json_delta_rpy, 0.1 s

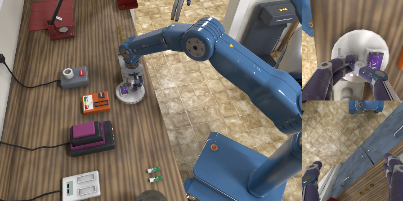R 658 -225 1115, 0 0 -100, 0 100 0, 126, tips 0 -75 146, 12 74 147, -12 74 147. L 671 189 939, 1 1 -100, 69 72 1, 0, tips 0 0 143, 12 -3 145, -12 -3 145. Camera 252 718 1760, 31 -50 -81, -85 -53 1

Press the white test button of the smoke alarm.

{"left": {"position": {"x": -0.2, "y": 0.1, "z": 4.8}, "thumb": {"thumb_x": 0.0, "thumb_y": 1.7, "thumb_z": 0.9}, "index": {"index_x": 0.0, "index_y": -2.3, "index_z": 0.9}, "middle": {"middle_x": 0.0, "middle_y": -2.5, "middle_z": 1.1}}}
